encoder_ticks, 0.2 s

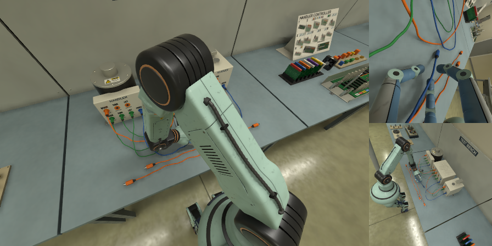R joints -27 38 124 111 -62 49, 366 -18 42, 16 -81 -57, -79 -45 41, 29, tips 0 -22 147, 20 11 147, -19 11 147. Torso joints 280. Base. Head -22 55. Camera 39 183 670, 53 -21 -82, -38 -93 0
1739,2477,3460,3313,1341,2601,29,0,-22,147,20,11,147,-19,11,147,280,0,0,2048,1797,2675

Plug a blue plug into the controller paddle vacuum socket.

1774,2473,3475,3278,1356,2610,29,0,-22,147,20,11,147,-19,11,146,280,0,0,2048,1797,2674
